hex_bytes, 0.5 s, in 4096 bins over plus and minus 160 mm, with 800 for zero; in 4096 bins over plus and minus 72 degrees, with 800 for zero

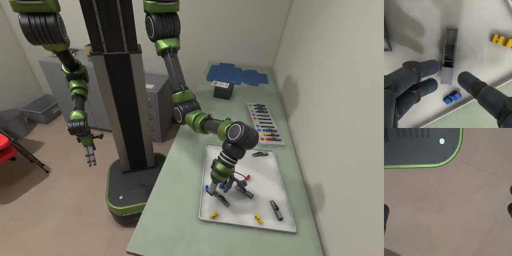R -531 824 777, 7 99 -13, 33 -15 -93, 126, tips 0 -75 146, 12 74 147, -12 74 147. L 122 607 416, 4 100 3, -76 5 -65, 20, tips 0 19 145, 12 -18 146, -12 -18 146. Base. Camera 1476, 2 62 79, 100 -3 0

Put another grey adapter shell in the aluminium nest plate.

8008008008008008000008008008008008008008008008008087E5833800800800D6E800800800800800800800800800800800800
